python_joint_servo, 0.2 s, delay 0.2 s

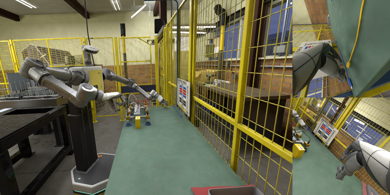R joints 45 104 -76 103 20 29 64, 581 -471 1112, 36 31 -88, 67 57 48, 12, tips 16 30 123, 18 71 124, 7 47 81, -11 43 72. L joints 35 62 -63 77 16 7 -11, 757 417 885, 80 18 -57, -25 97 -4, 12, tips 16 -31 122, 18 -71 123, 6 -47 80, -11 -43 71. Torso joints 790. Base. Camera 944 -1265 1369, -25 94 -22, 97 24 -4
right.servo_j([0.786, 1.822, -1.334, 1.806, 0.345, 0.515, 1.110])
right.gripper.move(0.012)
right.move_thumb(0.016, 0.030, 0.123)
right.move_index(0.018, 0.071, 0.124)
right.move_middle(0.007, 0.047, 0.081)
right.move_ring(-0.011, 0.043, 0.072)
left.servo_j([0.609, 1.081, -1.094, 1.350, 0.273, 0.121, -0.188])
left.gripper.move(0.012)
left.move_thumb(0.016, -0.031, 0.122)
left.move_index(0.018, -0.071, 0.123)
left.move_middle(0.006, -0.047, 0.080)
left.move_ring(-0.011, -0.043, 0.071)
torso.move(0.790)
base.move(0.000, 0.000, 0.000)

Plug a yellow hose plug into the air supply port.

right.gripper.move(0.013)
left.servo_j([0.621, 1.020, -1.142, 1.222, 0.281, 0.224, -0.221])
left.move_thumb(0.016, -0.030, 0.122)
left.move_index(0.018, -0.070, 0.123)
left.move_ring(-0.011, -0.043, 0.072)
